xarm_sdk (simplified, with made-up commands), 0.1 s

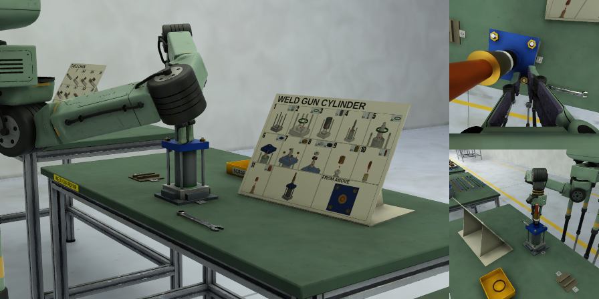R 635 36 175, 11 10 -99, 21 -97 -8, 13. Base. Camera -193 -1353 408, 56 81 -17, 82 -57 0
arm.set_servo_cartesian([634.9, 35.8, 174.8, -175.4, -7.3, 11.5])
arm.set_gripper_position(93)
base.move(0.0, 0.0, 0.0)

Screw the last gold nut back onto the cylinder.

arm.set_servo_cartesian([634.8, 35.6, 174.5, -175.3, -7.1, 10.9])
arm.set_gripper_position(70)
base.move(0.1, 0.1, 0.0)
